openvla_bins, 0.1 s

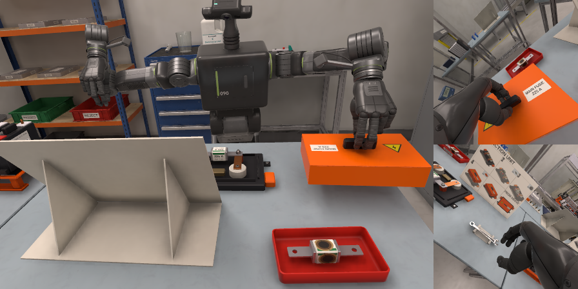R -376 -150 946, 8 88 46, -1 46 -89, 28, tips 15 25 124, 24 68 126, 6 69 126, -10 40 66, -21 39 59. L 331 -8 651, 7 89 46, 14 -47 87, 11, tips 15 -36 123, 23 -62 125, 6 -62 124, -10 -43 56, -22 -42 51. Base. Camera 467, -8 -88 -46

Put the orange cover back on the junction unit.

128 128 128 128 128 128 75 128 128 128 128 128 128 128 128 128 128 128 128 128 128 128 122 127 130 128 128 128 0 128 129 129 128 127 128 128 127 129 128 128 128 128 128 128 128 128 128
